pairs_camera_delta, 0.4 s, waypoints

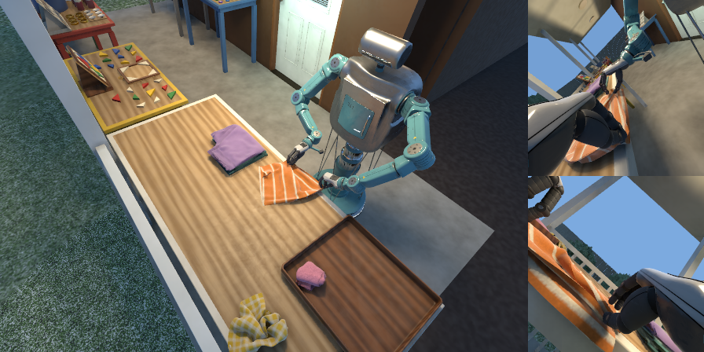R 155 -75 1556, -56 80 21, -49 -11 -87, 16, tips 17 32 124, 21 63 125, 5 63 125. L 318 52 1448, -22 48 85, 69 69 -21, 0, tips 12 -42 125, 20 -41 122, 4 -52 127. Base. Camera 1970, 4 -64 -77

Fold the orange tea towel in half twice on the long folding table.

R: position x=-8 y=-8 z=+8 rotation rx=+0.2 ry=+0.0 rz=+0.0 grip=+8 thumb thumb_x=-3 thumb_y=-8 thumb_z=+2 index index_x=+0 index_y=+0 index_z=+0 middle middle_x=+0 middle_y=+0 middle_z=+0 | L: position x=+0 y=+0 z=+0 thumb thumb_x=+7 thumb_y=-30 thumb_z=-14 index index_x=-1 index_y=+11 index_z=-6 middle middle_x=+1 middle_y=+13 middle_z=-6 | base forward=+0 left=+0 turn_left=+0.0
